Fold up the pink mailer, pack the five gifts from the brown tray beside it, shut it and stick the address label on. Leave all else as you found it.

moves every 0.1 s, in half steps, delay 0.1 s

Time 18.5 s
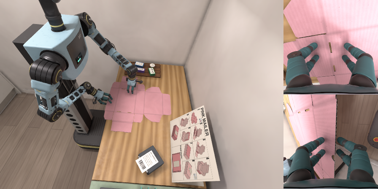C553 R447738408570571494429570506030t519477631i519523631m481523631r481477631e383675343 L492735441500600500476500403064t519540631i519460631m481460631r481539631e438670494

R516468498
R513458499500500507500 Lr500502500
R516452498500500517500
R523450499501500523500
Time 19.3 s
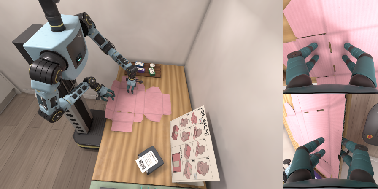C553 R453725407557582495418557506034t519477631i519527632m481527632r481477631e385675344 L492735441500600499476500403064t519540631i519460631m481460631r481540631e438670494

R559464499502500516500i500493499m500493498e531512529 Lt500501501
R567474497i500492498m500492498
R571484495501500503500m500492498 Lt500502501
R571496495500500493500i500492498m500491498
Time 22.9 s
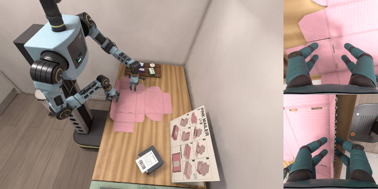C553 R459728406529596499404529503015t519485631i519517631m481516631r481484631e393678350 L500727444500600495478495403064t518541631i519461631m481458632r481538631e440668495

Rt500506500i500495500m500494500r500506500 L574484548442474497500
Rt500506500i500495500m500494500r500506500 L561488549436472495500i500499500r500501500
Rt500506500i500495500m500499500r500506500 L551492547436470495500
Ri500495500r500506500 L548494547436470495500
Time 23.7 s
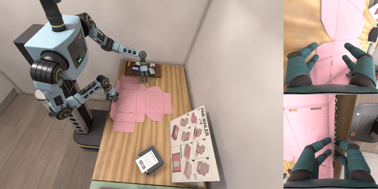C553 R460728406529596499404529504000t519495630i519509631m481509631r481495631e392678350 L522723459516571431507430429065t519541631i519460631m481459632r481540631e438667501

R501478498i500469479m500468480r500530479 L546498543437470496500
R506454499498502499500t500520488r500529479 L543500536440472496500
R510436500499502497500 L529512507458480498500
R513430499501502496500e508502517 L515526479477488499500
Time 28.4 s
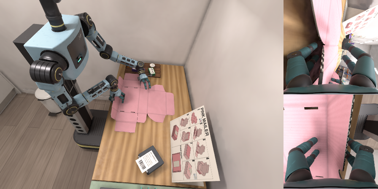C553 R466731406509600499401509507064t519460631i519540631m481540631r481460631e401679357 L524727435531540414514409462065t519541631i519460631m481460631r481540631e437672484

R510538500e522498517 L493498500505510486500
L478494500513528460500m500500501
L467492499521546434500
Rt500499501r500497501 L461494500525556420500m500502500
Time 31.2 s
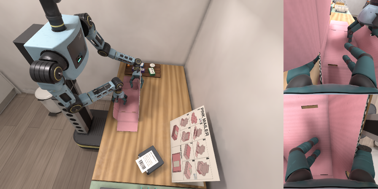C553 R469735407502600500400502507056t519462631i519534631m481534631r481463631e406679361 L503724440502536407401488493056t519541631i519469630m481460631r481541631e432673492

Rt500502500i500500499m500500499r500503500 L530496484497466551500i500499501
Rt500501500i500502500r500502500 L530500484497466551500i500497501
Rm500501500 L532502485498464552500i500495501
L531504487498464552500i500495500
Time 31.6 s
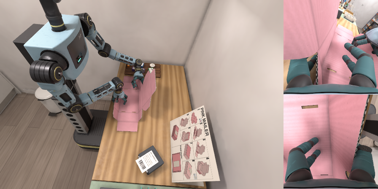C553 R469735407502600500400502507056t519462631i519534631m481534631r481463630e407679361 L508723438509536407411460476058t519541631i519467631m481459631r481540631e433673490

Rt500500501i500501500r500501501 L529504500503474546500i500494500
Ri500501500 L522508525507492532500i500495500
Rm500501500 L519510550512508518500i500496500
L518512563514518507500
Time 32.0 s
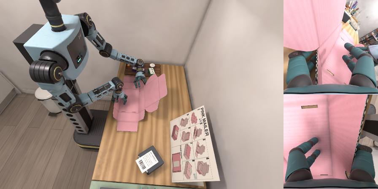C553 R469735407502600500400502507058t519462631i519535631m481535631r481463631e407679361 L513724439511540409427441466064t519541631i519461631m481459631r481540631e436672489

Ri500501500 L517510567515522506500
L517510567515524506500
L513508555514520505500
L508504534509514504500
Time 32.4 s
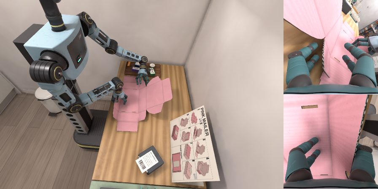C553 R469735407502600500400502507058t519462631i519536631m481536631r481463631e407679361 L516727452497547412425441471065t519541631i519460631m481459631r481540631e452662491

hold
hold
hold
hold
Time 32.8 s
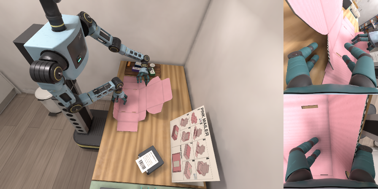C553 R469735407502600500400502507058t519462631i519536631m481536631r481463631e407679361 L516727454494549413425440472065t519541631i519460631m481459631r481540631e455660490

L500506507502492504500t500494500i500506500m500506500r500494500
L497510515502486508500t500488500i500512500m500512500r500488500
L479500517502486508500t500488500m500512500
L457484510t500494499i500509498m500510499r500490499
L444466493t500487497i500521495m500522495r500478495
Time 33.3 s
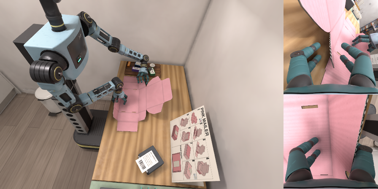C553 R469735407502600500400502507058t519462631i519536631m481536631r481463631e407679361 L515728456497550413428438467047t519531631i519468631m481468631r481532631e453661492

L441456479t500481494i500529490m500529490r500471490e401538546
L446456466t500501501i500497501m500497501r500503501e419526534
Rt500499500i500503500m500503500r500498500 L453460456i500487504
L463464448i500482504r500519505
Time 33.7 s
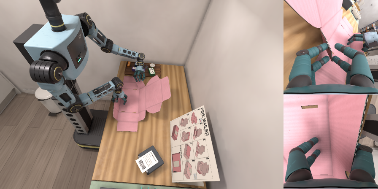C553 R469735407502600500400502507058t519462631i519536631m481536631r481463631e407679361 L507723454498551414429438465015t519517628i519486628m481490626r481512627e436669499

L473472440i500487502r500509502
L487482433i500492501r500503501
L502490429
L516504426i500499500
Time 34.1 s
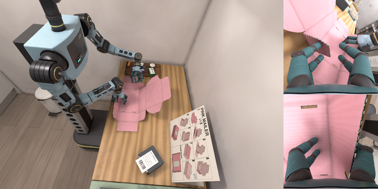C553 R468735407502600500400502507062t519461631i519538631m481538631r481462630e407679361 L502717445498550414429438466045t519528631i519467632m481473631r481529631e429671500

L524516429i500502500
L527526439i500504500
L525530452i500504499
L521526469i500505499
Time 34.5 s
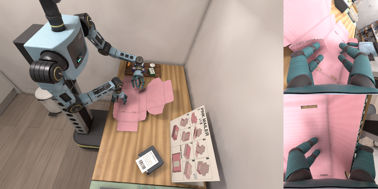C553 R469735407502600500400502507062t519461631i519539631m481539631r481462630e407679361 L505719434497550413429438466045t519528631i519466632m481472631r481528632e434672493

L516522480i500504499
L511514488501498498500i500503500
L502506497i500502500
L481480521i500501500
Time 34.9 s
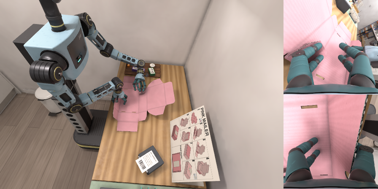C553 R469735407502600500400502507062t519461631i519539631m481539631r481462630e407679361 L508723430498549413429438466040t519528631i519471631m481473631r481528632e438671489

L462458549
L448456580
L445468598i500499500
L447486609498502499500
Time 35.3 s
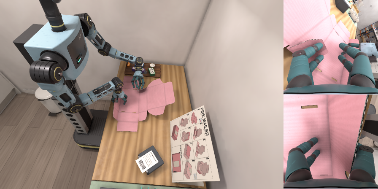C553 R469735407502600500400502507062t519461631i519539631m481539631r481462630e407679361 L504719436499550414429439465039t519528631i519473631m481472631r481528632e431672495

L452500610499506494500
L450510602498518474500
L448516588498530453500
L447520568497540433500
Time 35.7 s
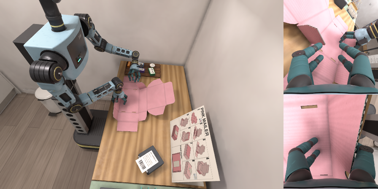C553 R469735407502600500400502507062t519461631i519539631m481539631r481462630e407679361 L495717454499550413426442467040t519528631i519472631m481472631r481528632e422670505

L448520552497544426500
L449522540498546421500
L449522536498548421500
L448522534497548418500
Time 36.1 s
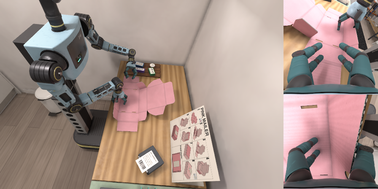C553 R469735407502600500400502507062t519461631i519539631m481539631r481462630e407679361 L487721464499550413404476488040t519528631i519472631m481472631r481528632e415669509

L444524529498546421500
L428532517499538434500
L416538499498528453500
L433530474499516473500
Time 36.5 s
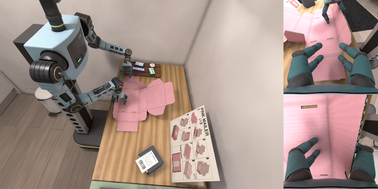C553 R469735407502600500400502507062t519461631i519539631m481539631r481462630e407679361 L477725469499550413403520513040t519528631i519472631m481472631r481528632e408668510

L463514455
L489502442
L504496440
L522490454
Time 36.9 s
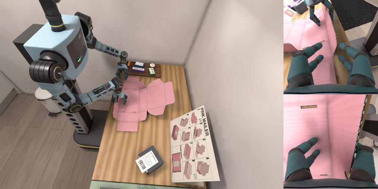C553 R468735407502600500400502507062t519460631i519539631m481539631r481462630e407679361 L469728462498550413407532520040t519528631i519472631m481472631r481528632e401669508

L541482475
L553476483
L555474479
L551476467
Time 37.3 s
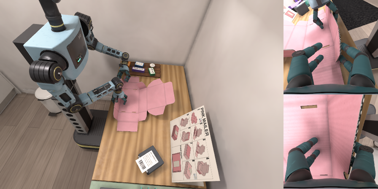C553 R468735407502600499400502507062t519460631i519539631m481539631r481462630e407679361 L474726458498550413407532520041t519529631i519472631m481472631r481528632e404670507

L546478457
L540480448t500498500
L534484439
L525488432
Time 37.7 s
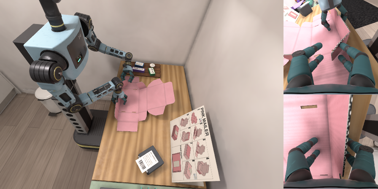C553 R468735407502600499400502507062t519461631i519539631m481539631r481462630e407679361 L482723452498549413407532520042t519529631i519472631m481472631r481528632e410671505

L512494429t500497499
L497500430
L486504439
L483506454
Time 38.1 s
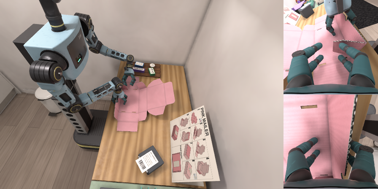C553 R468735407502600500400502507062t519461631i519539631m481539631r481462630e407679361 L484721440498549413407532520039t519527630i519472631m481472631r481528632e413674500

L487504479
L500498529t500501501
R498510496501500503500 L514492579
R501494498501494498500 L522488617502500501500
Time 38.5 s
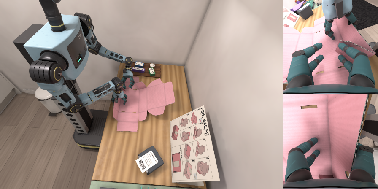C553 R468735407502600500400502507062t519461631i519539631m481539631r481462630e407679361 L482722437498549413407532520038t519526630i519472631m481472631r481528632e411674499

R503476499500490490500 L526488629501498506500t500501500
R494468501500490476500 L525496633502492516500
R482466502499494463500t500499500i500502500m500501500r500499500 L524508632501484527500
R468474500498498453500 L522522631501474544500
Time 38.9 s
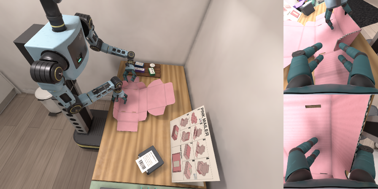C553 R469733407507600499400507503062t519461631i519539631m481539631r481461631e405679359 L486720457498550413406529519040t519528631i519472631m481472631r481528632e414670506

R464478500499500451500i500501500 L519532622502470554500
R473486501500500464500m500501500e446494468 L514528587502476543500
L507516546502486526500
R493498500
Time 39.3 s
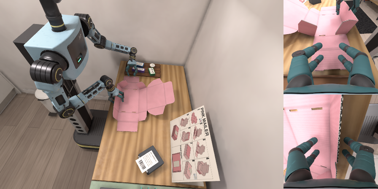C553 R465729407532595499405532502064t519460631i519540631m481539631r481460631e395679351 L490724477498549413400504505040t519528631i519472631m481472631r481528632e422667510

hold
hold
hold
hold
